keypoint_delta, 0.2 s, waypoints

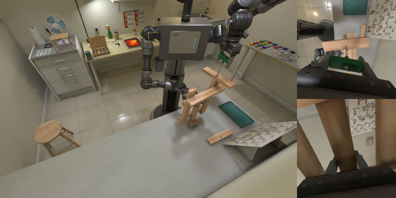R 345 724 632, 50 -2 -87, 87 0 50, 48. L 422 421 686, 2 100 0, 19 -1 -98, 75. Base. Camera 975, -1 73 69, 100 2 0

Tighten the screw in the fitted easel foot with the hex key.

R499503501509504505492504495 L501501499470500509527500491 B500500500
